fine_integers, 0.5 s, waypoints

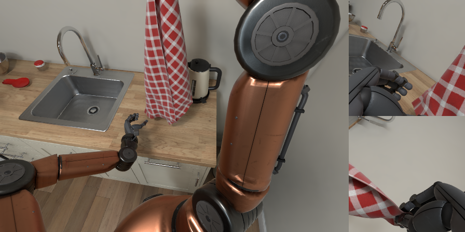R 515 -339 712, 23 -82 -53, 96 27 0, 0, tips 13 37 103, 18 43 105, 4 37 104, -11 38 102. L 499 -186 144, 29 -92 -26, -95 -30 0, 44, tips 13 -11 105, 18 -68 106, 3 -68 105, -10 -68 102. Head -36 52. Camera 41 -44 748, 50 -36 -79, -59 -81 0
51473,-33940,71210,13495,17710,-7428,0,1293,3708,10329,1842,4253,10537,379,3653,10425,-1085,3770,10175,49916,-18622,14394,16513,-12124,12660,4439,1277,-1072,10465,1762,-6757,10554,321,-6785,10518,-1044,-6818,10212,-6262,9096

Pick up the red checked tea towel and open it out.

51463,-33937,71225,13479,17716,-7441,38,1894,7170,7902,1483,1994,9204,473,2578,9683,-1085,3764,10175,49909,-18619,14398,16513,-12123,12660,4440,1216,-1029,10493,1779,-6795,10575,373,-6749,10527,-1040,-6824,10207,-6256,9098
